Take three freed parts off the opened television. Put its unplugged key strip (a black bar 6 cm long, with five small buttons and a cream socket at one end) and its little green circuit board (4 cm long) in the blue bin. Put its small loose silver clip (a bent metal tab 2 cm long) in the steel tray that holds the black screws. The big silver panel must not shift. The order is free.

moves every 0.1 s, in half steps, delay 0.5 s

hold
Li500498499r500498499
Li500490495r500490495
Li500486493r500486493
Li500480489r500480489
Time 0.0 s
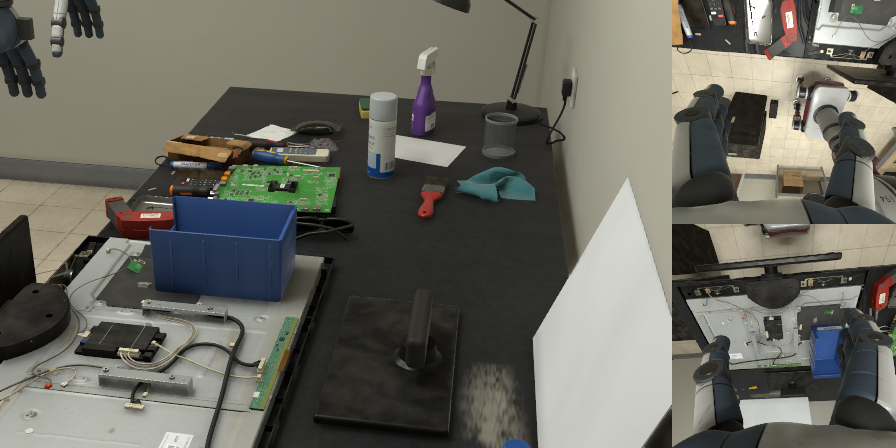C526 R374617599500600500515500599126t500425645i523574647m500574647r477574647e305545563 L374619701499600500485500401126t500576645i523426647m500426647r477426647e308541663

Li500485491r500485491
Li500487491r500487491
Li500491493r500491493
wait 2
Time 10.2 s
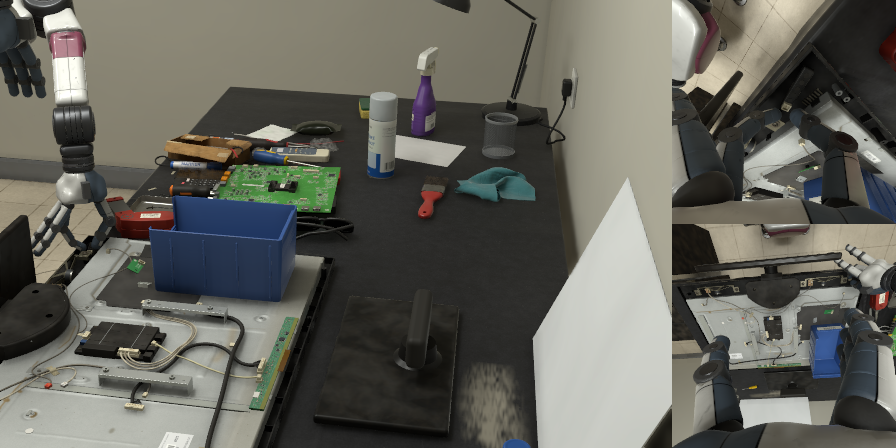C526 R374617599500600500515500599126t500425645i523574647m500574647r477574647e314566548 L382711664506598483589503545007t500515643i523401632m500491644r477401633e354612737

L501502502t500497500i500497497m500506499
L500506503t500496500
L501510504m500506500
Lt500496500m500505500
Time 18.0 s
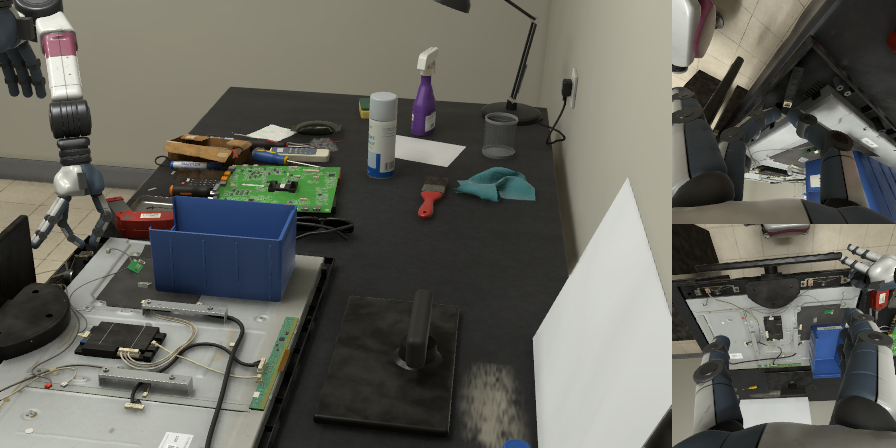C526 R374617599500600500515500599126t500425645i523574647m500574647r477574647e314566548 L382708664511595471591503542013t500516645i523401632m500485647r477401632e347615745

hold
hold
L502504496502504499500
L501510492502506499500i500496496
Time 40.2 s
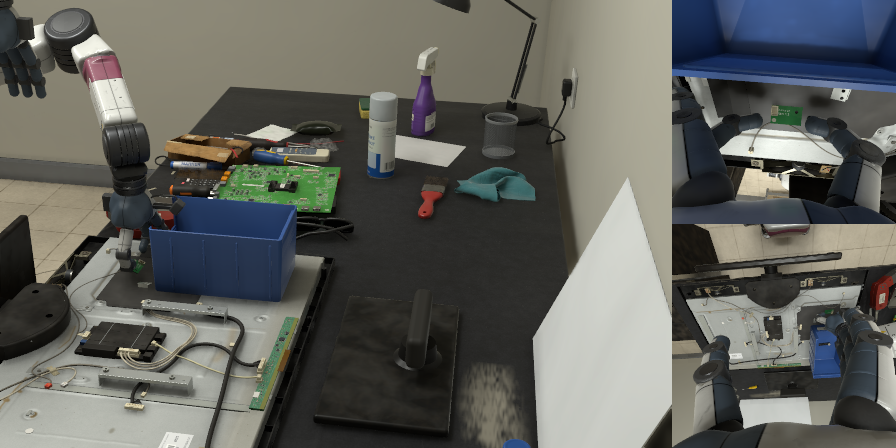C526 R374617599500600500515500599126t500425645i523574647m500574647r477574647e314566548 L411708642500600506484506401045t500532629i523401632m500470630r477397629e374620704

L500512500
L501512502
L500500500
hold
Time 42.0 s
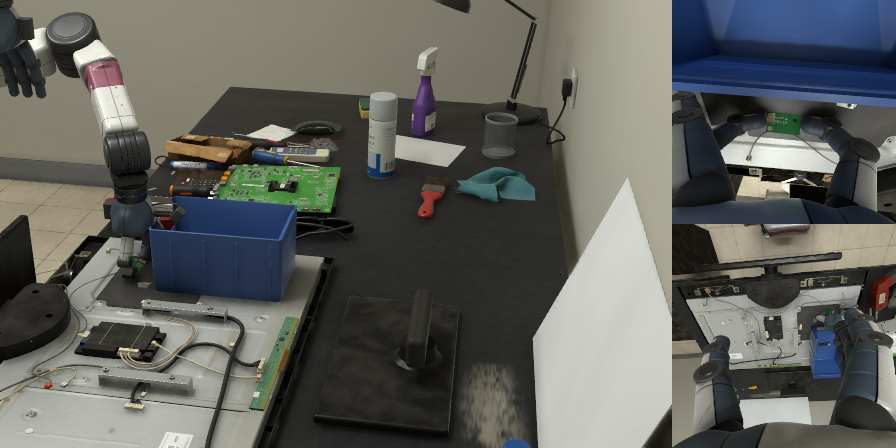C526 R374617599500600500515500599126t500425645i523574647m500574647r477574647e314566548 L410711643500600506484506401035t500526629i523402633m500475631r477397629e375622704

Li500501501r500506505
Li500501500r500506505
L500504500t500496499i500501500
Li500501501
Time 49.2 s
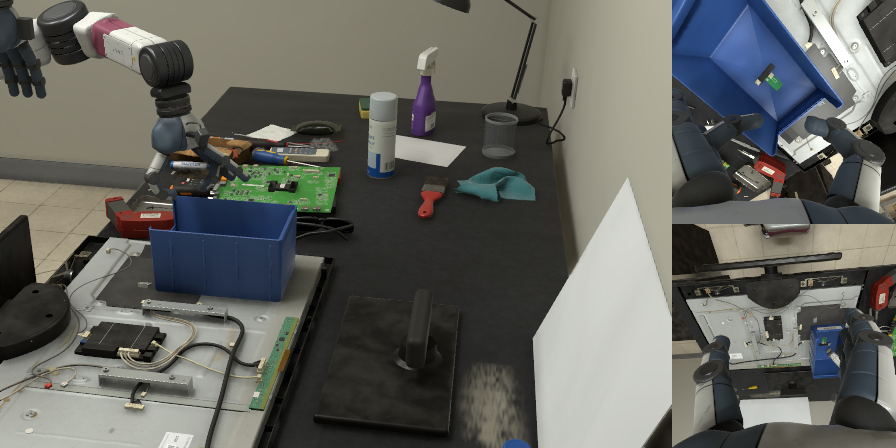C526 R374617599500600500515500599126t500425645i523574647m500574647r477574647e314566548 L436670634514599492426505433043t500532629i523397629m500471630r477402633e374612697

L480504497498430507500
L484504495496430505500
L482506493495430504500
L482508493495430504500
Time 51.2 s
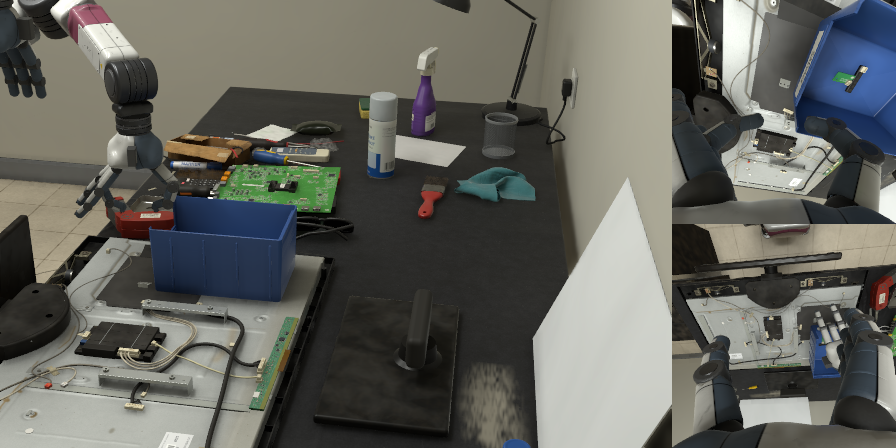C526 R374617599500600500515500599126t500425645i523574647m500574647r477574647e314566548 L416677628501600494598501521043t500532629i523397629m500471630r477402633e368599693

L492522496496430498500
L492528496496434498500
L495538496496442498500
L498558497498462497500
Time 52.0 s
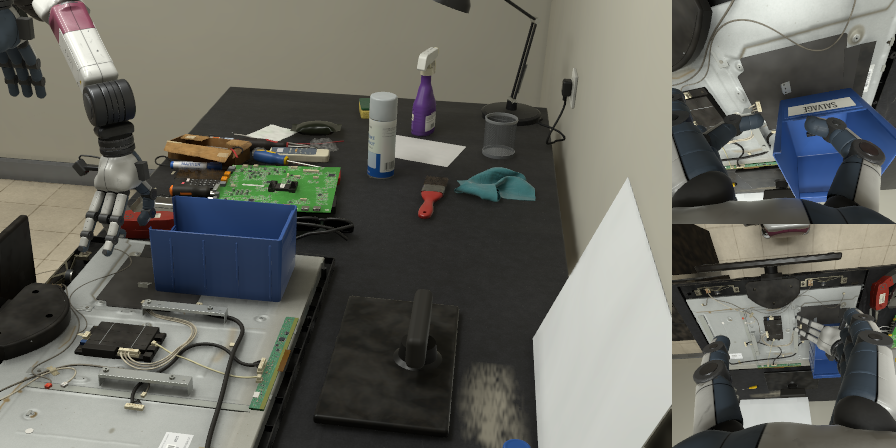C526 R374616599500600500515500599126t500425645i523574647m500574647r477574647e314565548 L413687627512599494533501595043t500532629i523397629m500471630r477402633e364591685

L502512499
L500502500
hold
hold
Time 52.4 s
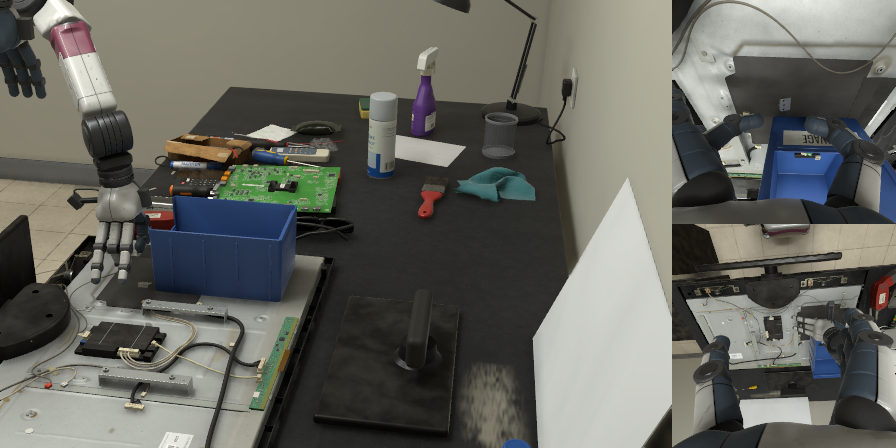C526 R375617599500600500515500599126t500425645i523574647m500574647r477574647e314565548 L413701627513599495521502598043t500532629i523397629m500471630r477402633e367596680

Lt500497500m500502500
L502502499500498500500t500494500m500510500
L503506498t500494500
L505510496500496500500m500505500
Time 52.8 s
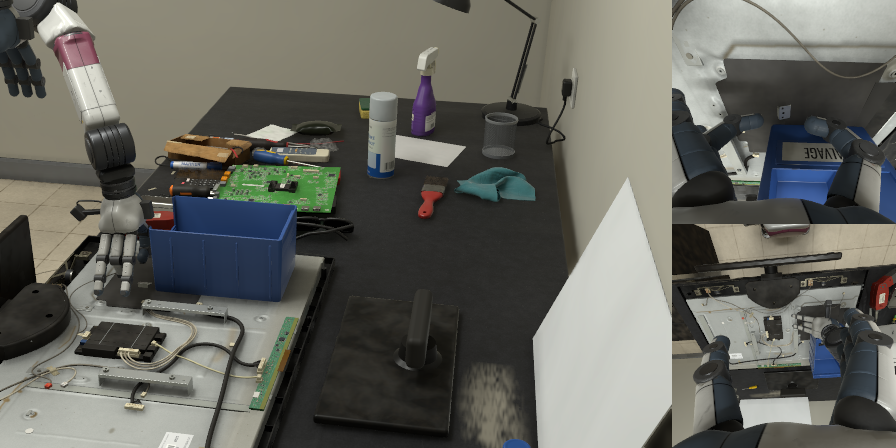C526 R374617599500600500515500599126t500425645i523574647m500574647r477574647e314565548 L414704627514599495521502598043t500532629i523397629m500471630r477402633e368597680

L506512498498496501500t500497500m500503500
L506512498498496501500t500497500m500502500
L506510498500496500500t500497500
L505508496t500496499
L503510498t500499499i500501501m500503499r500496496
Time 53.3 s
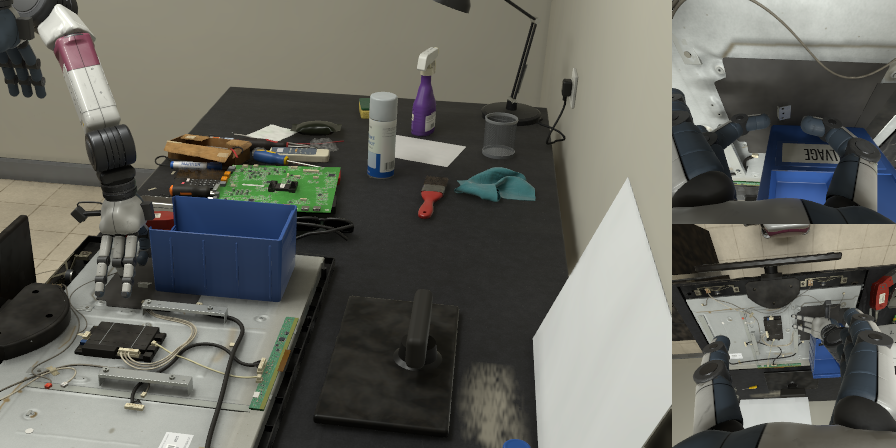C526 R374617599500600500515500599126t500425645i523574647m500574647r477574647e314565548 L414705627514599495519502598030t500526629i523397629m500479630r477402633e368598679

L500512500t500497498i500504504m500507497r500498498
L501512502t500500499i500500501m500501500r500495496
L501510502t500498500i500499499m500498501
L503510500t500499501m500496502
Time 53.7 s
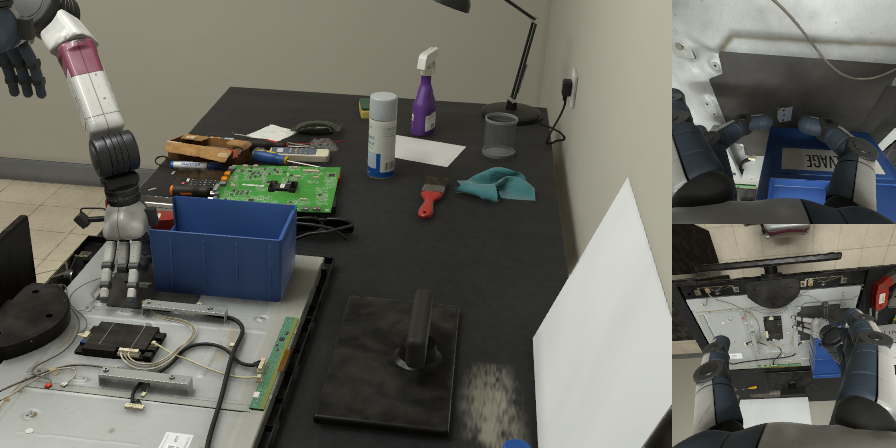C526 R374617599500600500515500599126t500425645i523574647m500574647r477574647e314565548 L415707626513599495517502599025t500523629i523397629m500481630r477402633e369600678

L503512500
L502512499
L500512500i500497497
L500500500i500498498
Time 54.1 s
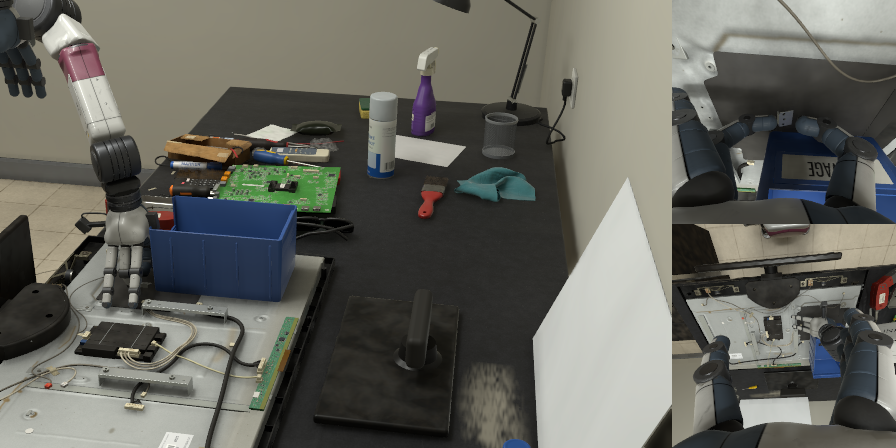C526 R374617599500600500515500599126t500425645i523574647m500574647r477574647e314565548 L416710626513599495517502599021t500522628i523399630m500484630r477401632e370602677

Li500498498
Li500497497
hold
hold
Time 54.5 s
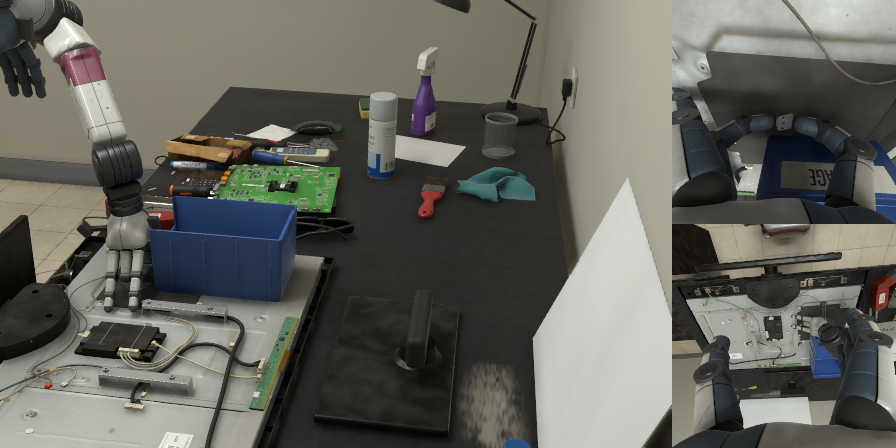C526 R374616599500600500515500599126t500425645i523574647m500574647r477574647e314565548 L416712626514599495517502599022t500521628i523399631m500481630r477398630e371603677

Li500497496
hold
L500502500504500505500i500496496
L499502498507500512500i500496495
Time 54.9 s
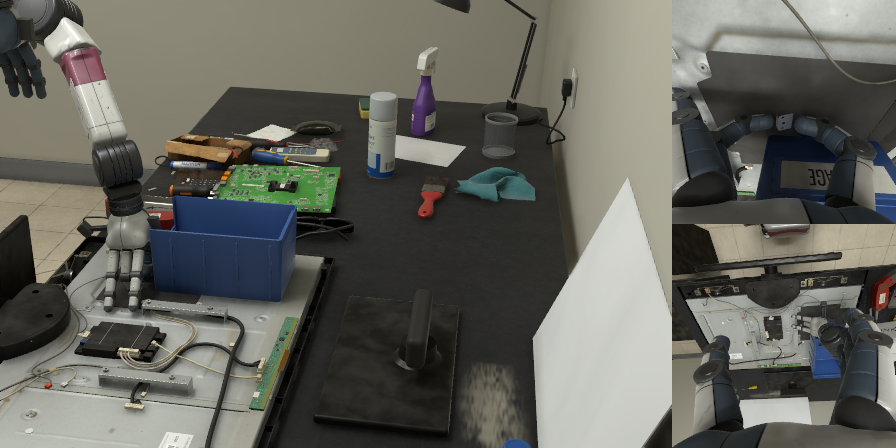C526 R374617599500600500515500599126t500425645i523574647m500574647r477574647e314565548 L416711626513599495517502599022t500521629i523399631m500481631r477398630e371603677

L499502498507500510500i500496495
Li500496495
Li500496495
Li500496495
Li500496494
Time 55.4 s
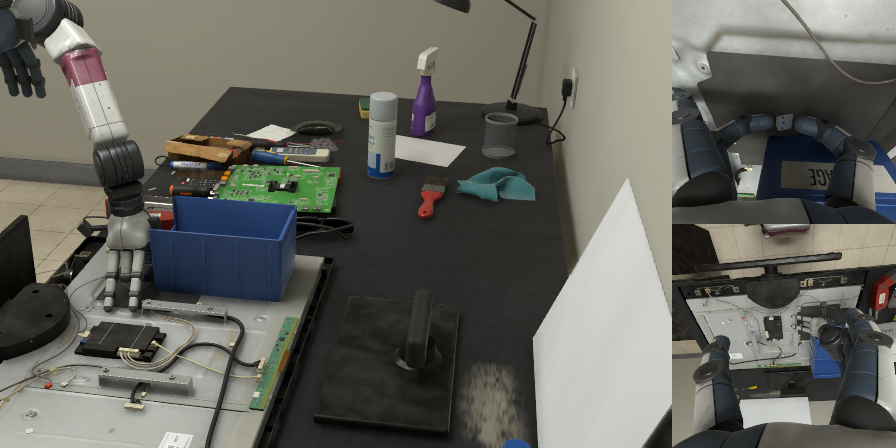C526 R374617599500600500515500599126t500425645i523574647m500574647r477574647e314565548 L416711626509600498517501599022t500521629i523399630m500481631r477398630e371605677

L500502500i500496494
Lt500498500i500497496m500501500
Lt500495500i500499499m500505500
hold
L500504500t500496500m500505500
Lt500497500m500505500
Lt500497500m500502500
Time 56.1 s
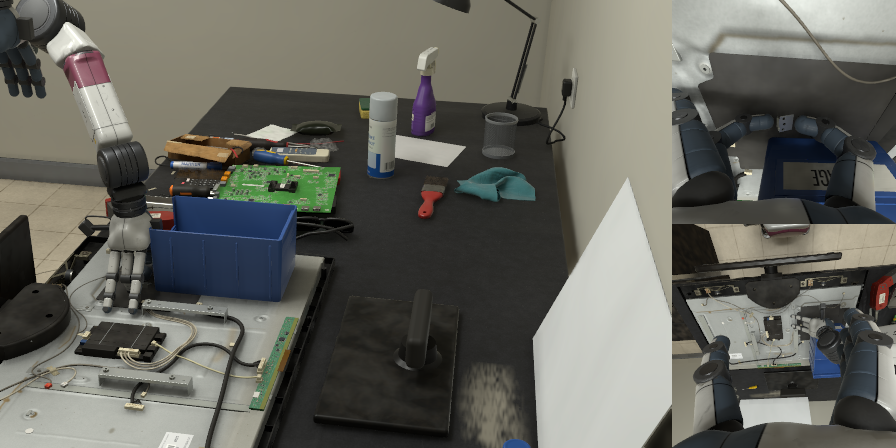C526 R374617599500600500515500599126t500425645i523574647m500574647r477574647e314565548 L416712626508600499517500599022t500521629i523397629m500481630r477398630e372605676

L501502502t500497500m500499500
Lt500496500i500500499
Lt500496500
Lt500496500
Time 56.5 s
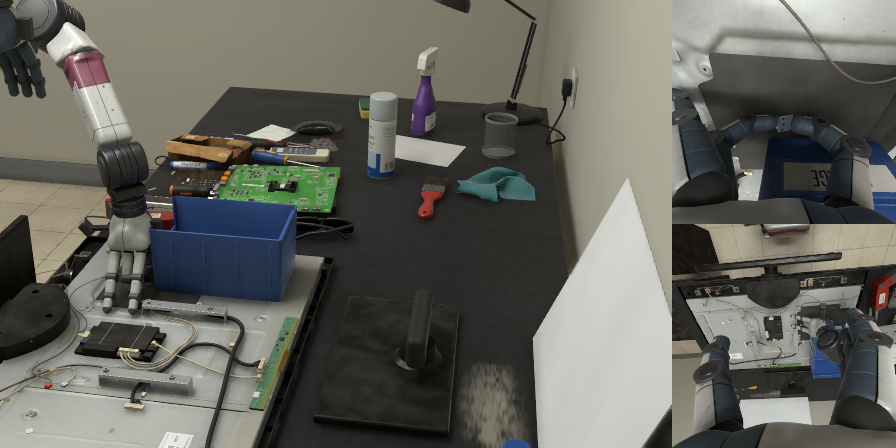C526 R374617599500600500515500599126t500425645i523574647m500574647r477574647e314565548 L416712626508600499517500599012t500516629i523398629m500486630r477398630e372605676

L500504500
L500500500500500500500t500503501
L501500502497500502500t500511501i500498498m500496500
L504500502494500505500t500513501
Lt500512501i500496496m500497500
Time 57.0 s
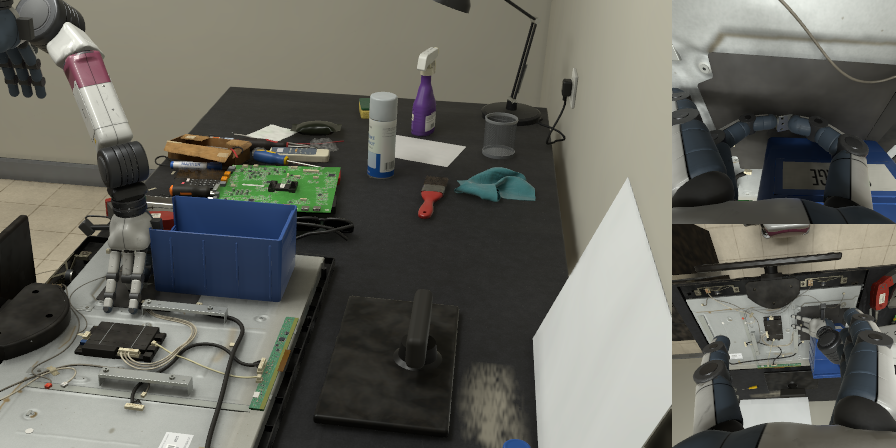C526 R374617599500600500515500599126t500425645i523574647m500574647r477574647e314565548 L416711626508600499517500599010t500512629i523399630m500485631r477398630e372605676

L501498502498500501500t500504500i500497497
L500502500i500498498
L500504500t500498500
L500504500t500497500
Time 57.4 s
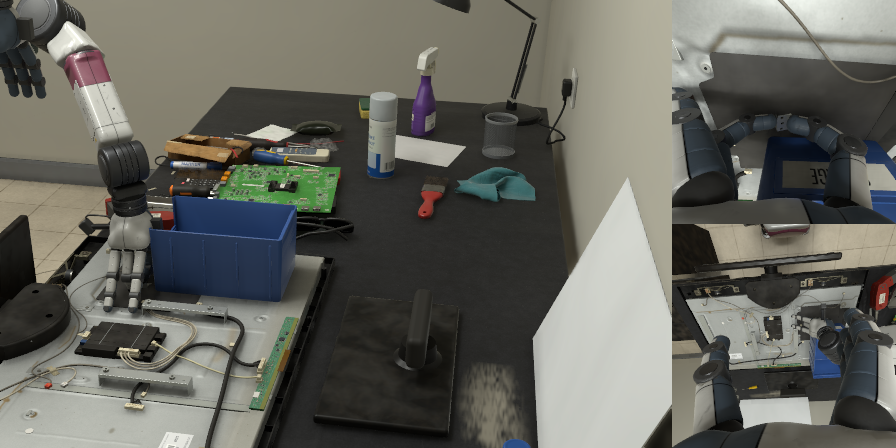C526 R374617599500600500515500599126t500425645i523574647m500574647r477574647e314565548 L416711626507600497517502599016t500516629i523400632m500483631r477398630e372606678

L500504500i500498498
hold
Li500499500
Lt500499501i500495496m500502500
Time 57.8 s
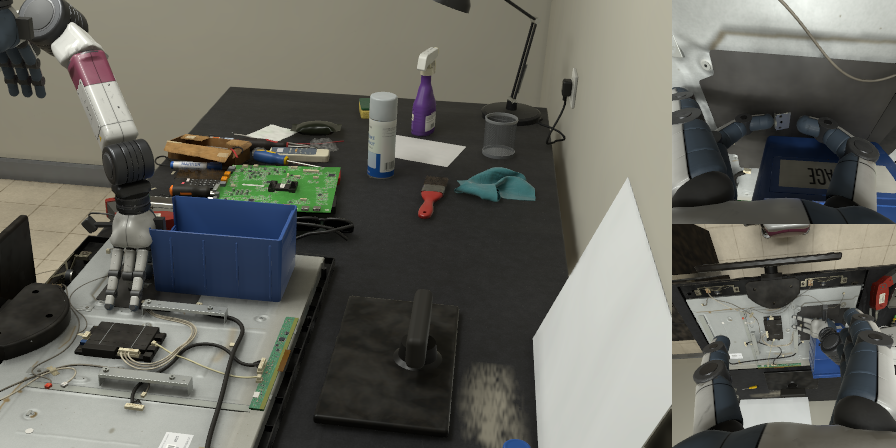C526 R374616599500600500515500599126t500425645i523574647m500574647r477574647e314565548 L416711626505600496517503599024t500523629i523401632m500481631r477398630e372607679

Lt500496501m500505500
hold
Lt500496500m500505500
Lt500497500m500505500
Lt500497500m500505500
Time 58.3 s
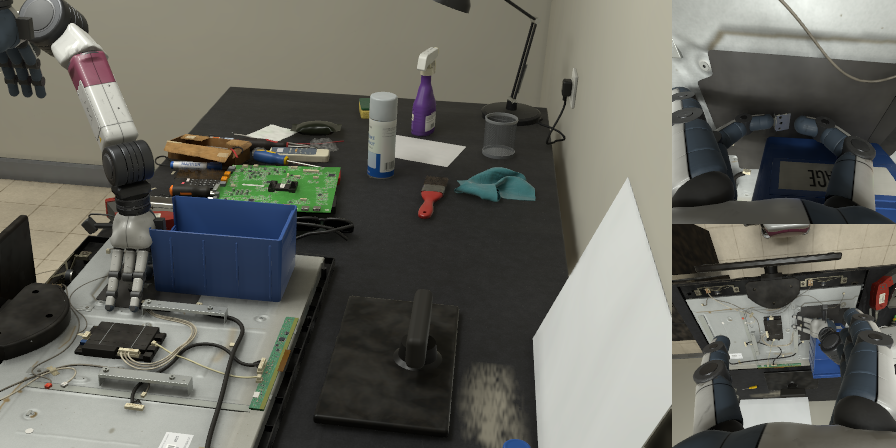C526 R374617599500600500515500599126t500425645i523574647m500574647r477574647e314565548 L416712626505600496517503599021t500520628i523401633m500481631r477398630e372607679

Lt500500499i500501501m500503498
L500500500t500499498i500504503m500505496r500503502
L501498502i500506505r500506505
L501494502t500496499i500506505m500506498r500507505
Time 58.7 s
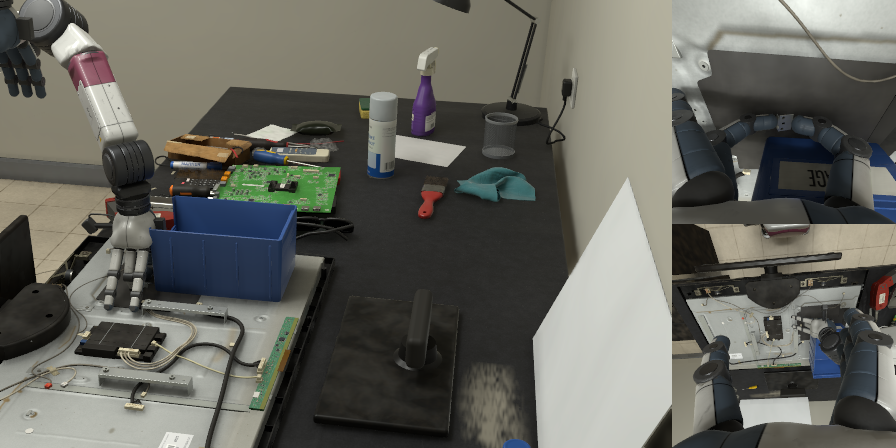C526 R374617599500600500515500599126t500425645i523574647m500574647r477574647e314565548 L416712627505600496517503599013t500517629i523397629m500486631r477398630e372607679

L501488502i500506505m500505499r500504503
L500486500i500506505r500502501
L500484500t500496498i500507505
L496484501i500504502m500505497r500499499
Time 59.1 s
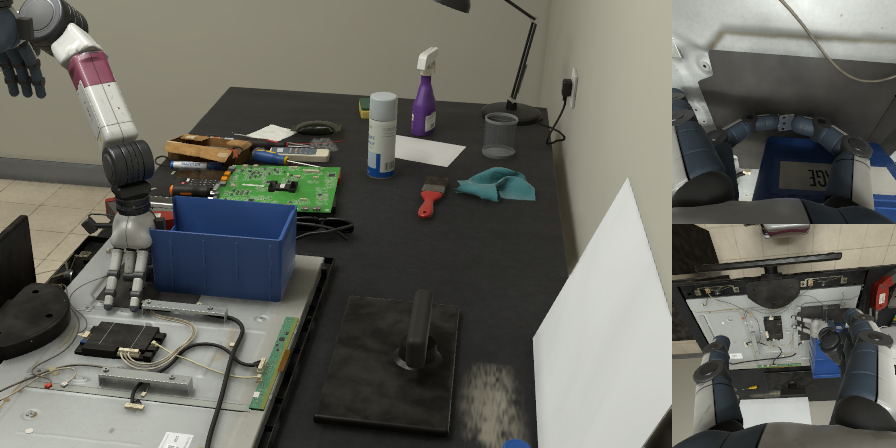C526 R375617599500600500515500599126t500425645i523574647m500574647r477574647e314565548 L416712626505600496517503599012t500517629i523400631m500488630r477401632e372607679

L493482500
L493482500i500503501
L496486501i500506503
hold
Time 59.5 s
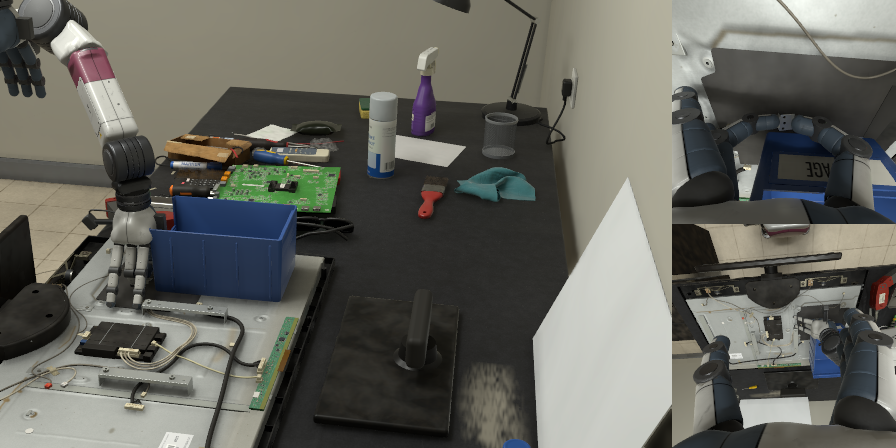C526 R374616599500600500515500599126t500425645i523574647m500574647r477574647e314565548 L416709627506600496517503599012t500517629i523407637m500488631r477411640e372605680

Li500505503
hold
hold
L494492505
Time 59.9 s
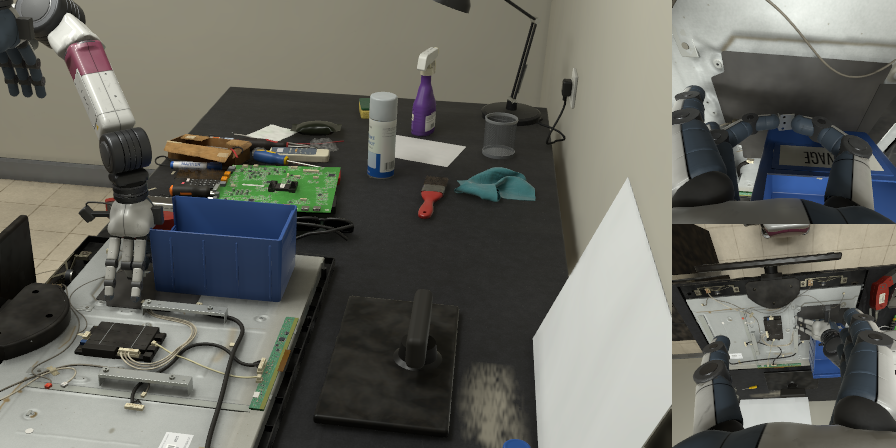C526 R374616599500600500515500599126t500425645i523574647m500574647r477574647e314565548 L415705627506600496517503599012t500517629i523412639m500488631r477413641e370602681

L484482512
L477468525
L472458539
L475458547500514503500
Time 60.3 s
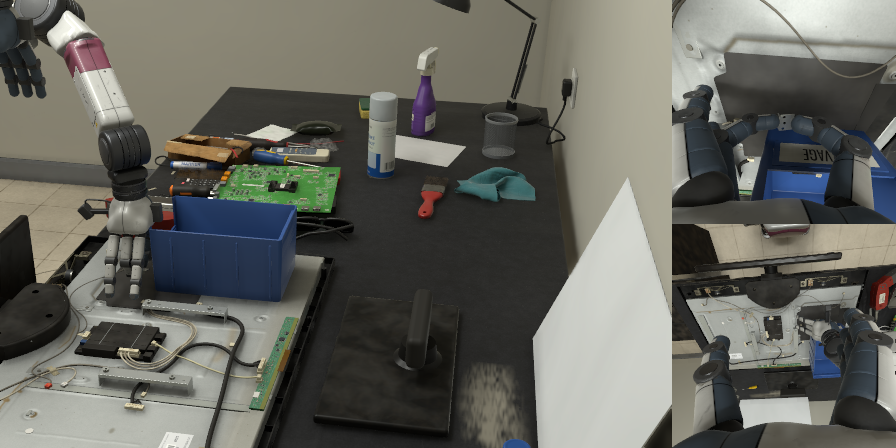C526 R374617599500600500515500599126t500425645i523574647m500574647r477574647e314565548 L415705627505600496517503599012t500517629i523417643m500488631r477413641e370602681

L481466550500534503500
L486474554500546503500
L489480559500552503500
L492482562501552502500
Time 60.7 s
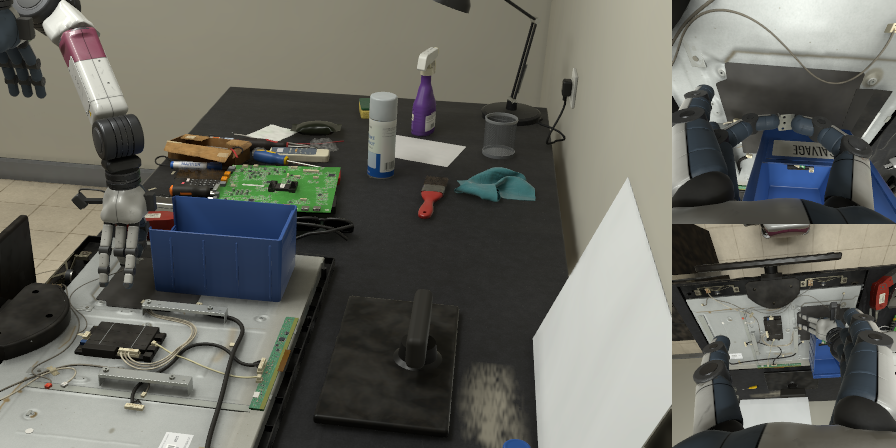C526 R374617599500600500515500599126t500425645i523574647m500574647r477574647e314565548 L411699632506600495517503598012t500517629i523418643m500488631r477413641e367596687

L494484565501552502500
L499488564500554503500
L501492567501554504500
L501496570502552503500
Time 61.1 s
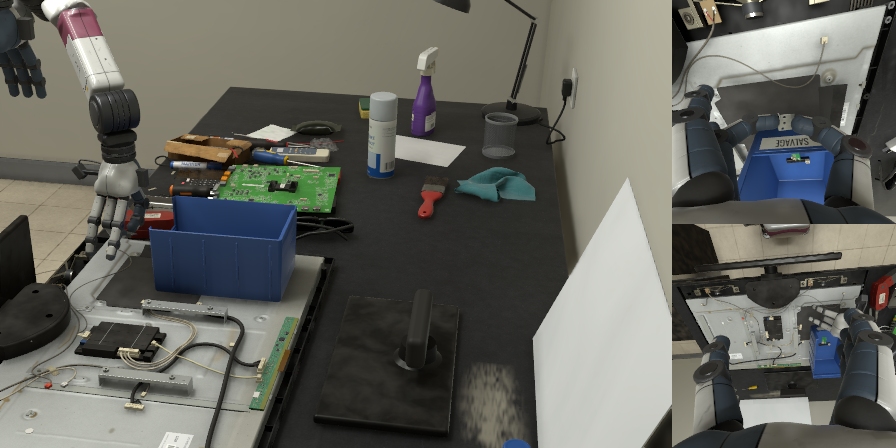C526 R374617599500600500515500599126t500425645i523574647m500574647r477574647e314565548 L407692644503600494546505589012t500517629i523418643m500488631r477413641e363594702

L499496571501552502500
L500498573502554503500
L504500575502554503500
L505502572502554503500
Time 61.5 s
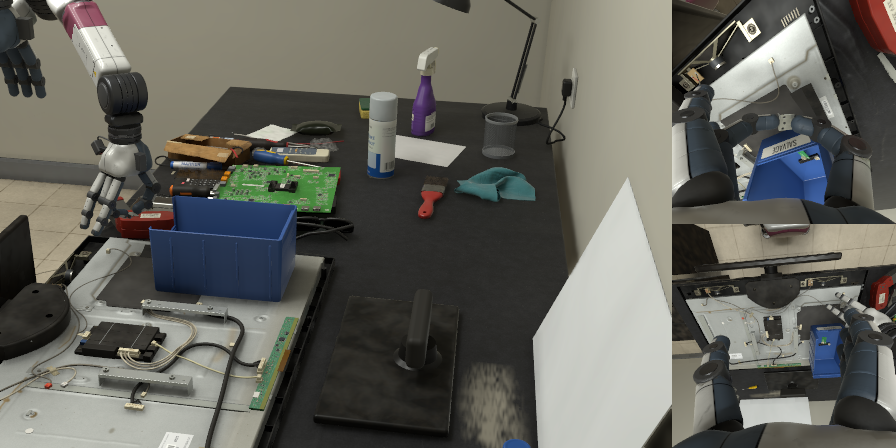C526 R374617599500600500515500599126t500425645i523574647m500574647r477574647e314565548 L406690658499600493577506564012t500517629i523418643m500488631r477413641e360598716

L503504573504554502500
L503506573503552500500
L503508573501552502500m500505498
L503508573502554503500
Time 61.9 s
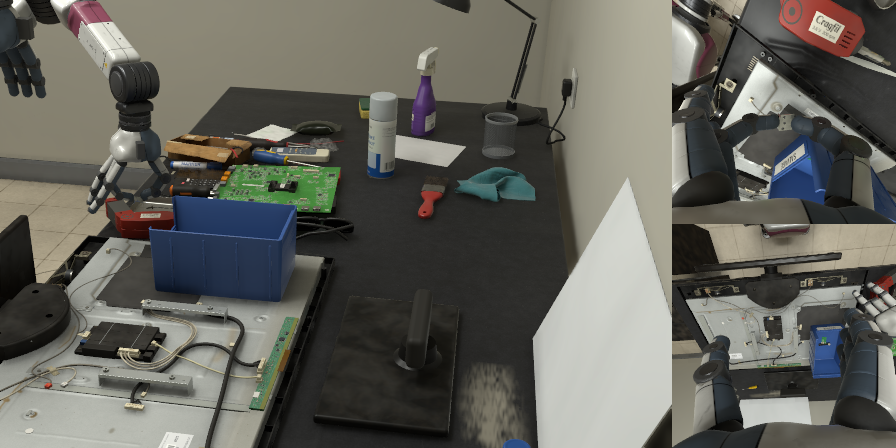C526 R374617599500600500515500599126t500425645i523574647m500574647r477574647e314565548 L407689673494600495595507529012t500517629i523418643m500488631r477413641e356603728

L505508572504554502500t500501501i500494496m500498502r500492494
L498498474499482498500t500497502i500480486m500502503r500484488
L496494442t500496501
Lt500495501m500504501
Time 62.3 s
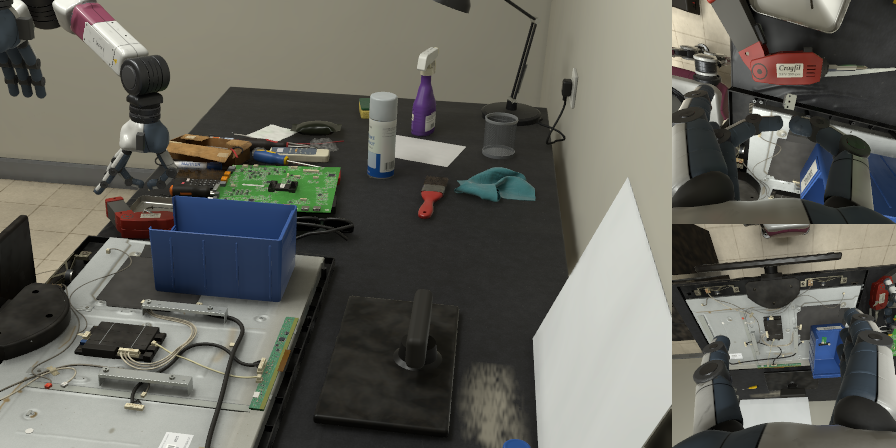C526 R374617599500600500515500599126t500425645i523574647m500574647r477574647e314565548 L407690689492600499599508490004t500514627i523418643m500492628r477413641e352608737

Lt500495500
L500500503t500495500
L500502497t500498500m500501499r500498498
L499514486502506499500t500503500m500497499
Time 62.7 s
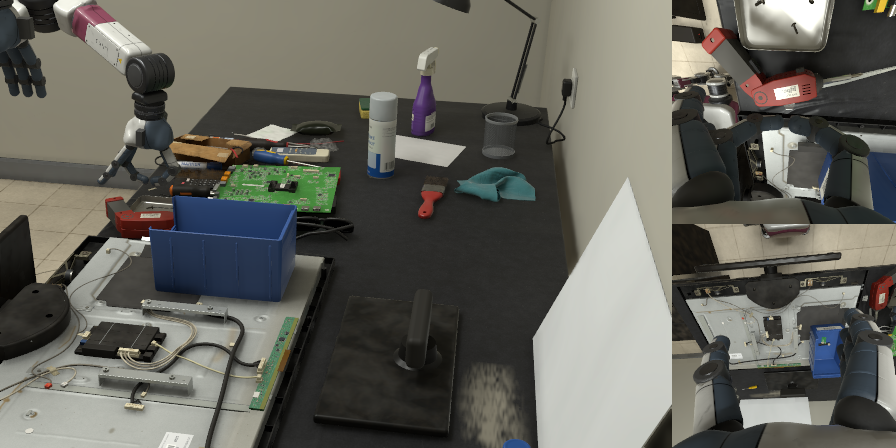C526 R374617599500600500515500599126t500425645i523574647m500574647r477574647e314565548 L407690690492600499599508487001t500512629i523403633m500494631r477403634e352608737

L500530477502512496500t500511499m500489499
L497540470502518493500t500515499m500484499r500498498
L496544468503520490500t500514500m500485500
L496550472502514493500m500491500
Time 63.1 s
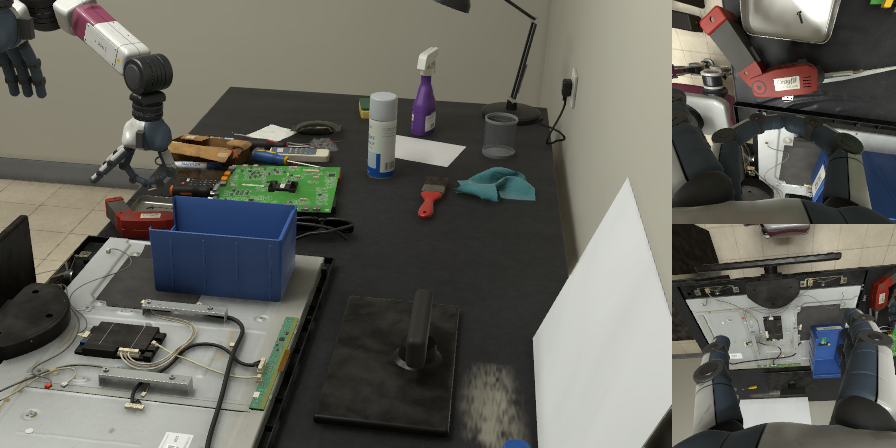C526 R374617599500600500515500599126t500425645i523574647m500574647r477574647e314565548 L407690690492600499599508487000t500509630i523398629m500494632r477399630e352608737

L498552481502508496500
L500546490500504497500t500502500
L499536496
L500518500
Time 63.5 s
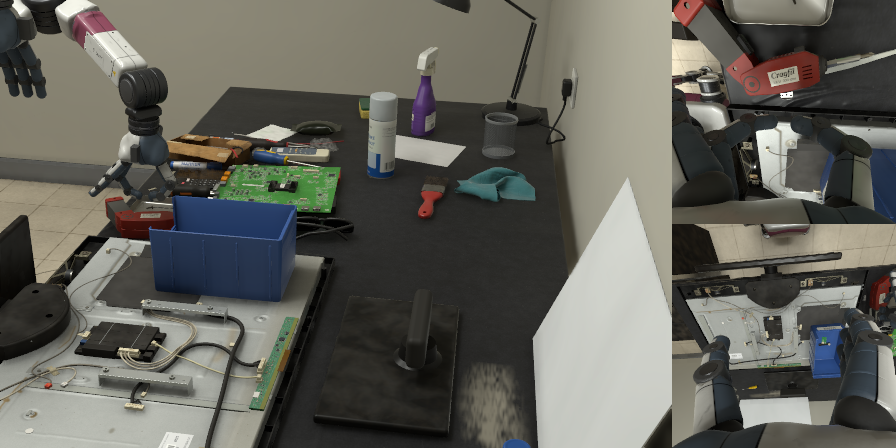C526 R374617599500600500515500599126t500425645i523574647m500574647r477574647e314565548 L407698684497600502597504476023t500521629i523398629m500481631r477399631e355609734

L500506500
hold
hold
hold
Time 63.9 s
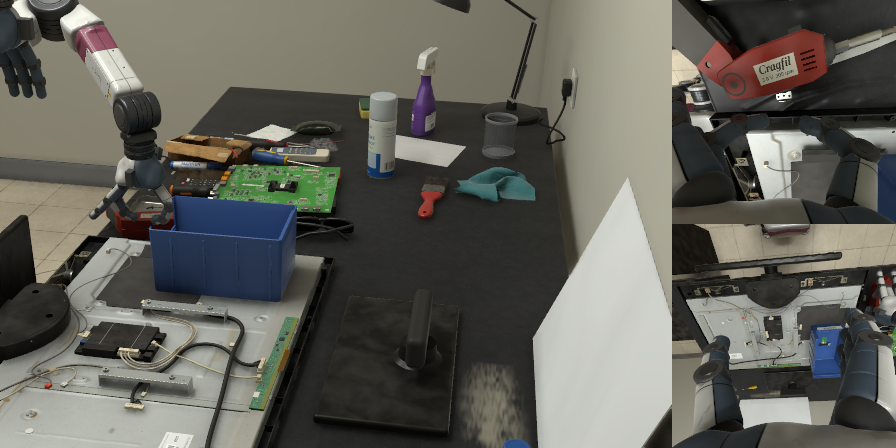C526 R374617599500600500515500599126t500425645i523574647m500574647r477574647e314565548 L407708681499600502596502472031t500525629i523398629m500477631r477399631e359612731

L500502500
L498506501
L500510503
L500510503
L498510501
L498510501
L498512501
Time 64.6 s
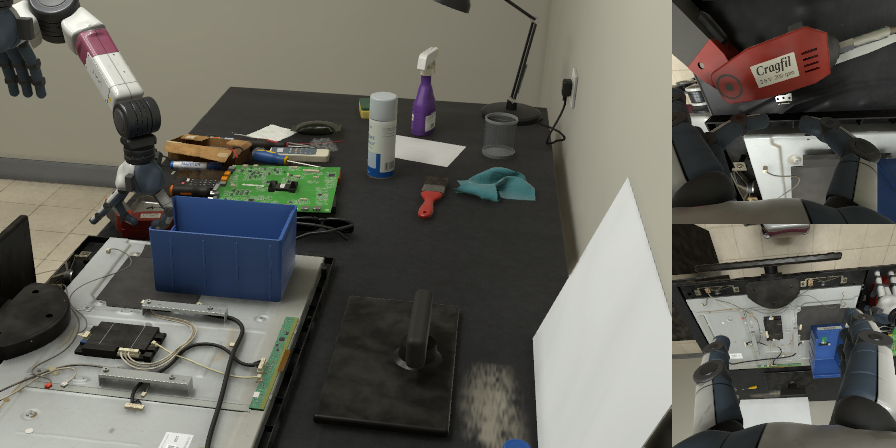C526 R374617599500600500515500599126t500425645i523574647m500574647r477574647e314565548 L407709681499600502596502472031t500525629i523398629m500477631r477399631e359613731

L500512500
L500512500
L500512500
L500512500
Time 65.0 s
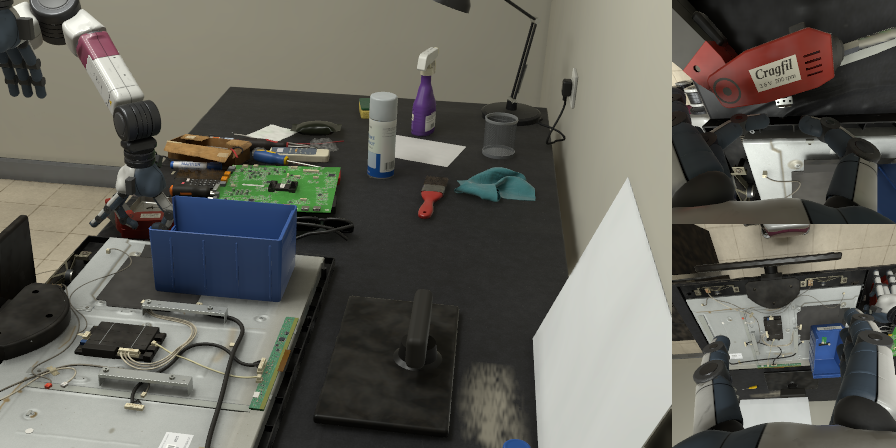C526 R374617599500600500515500599126t500425645i523574647m500574647r477574647e314565548 L406711682499600502596502472031t500525629i523398629m500477631r477399631e360614731

L500512500
L500512500
L500512500
L500512500
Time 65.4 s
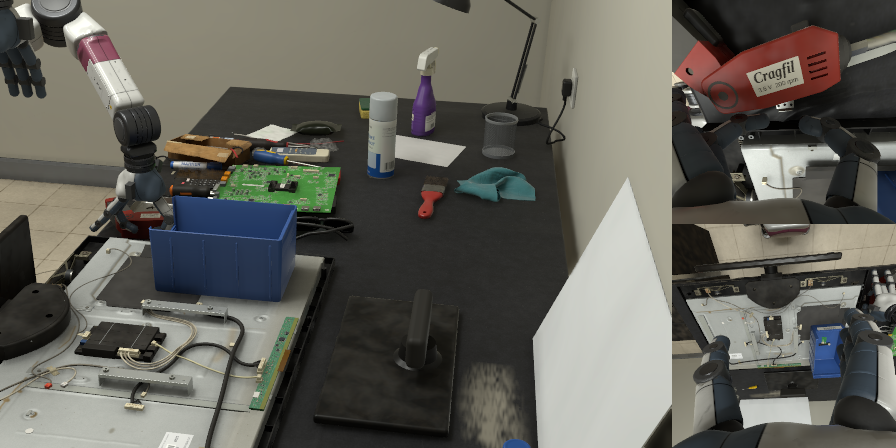C526 R374617599500600500515500599126t500425645i523574647m500574647r477574647e314565548 L406714682499600502596502472031t500525629i523398629m500477631r477399631e360615731

L500512500
L500512500
L500512500r500498499
L500512500r500498498
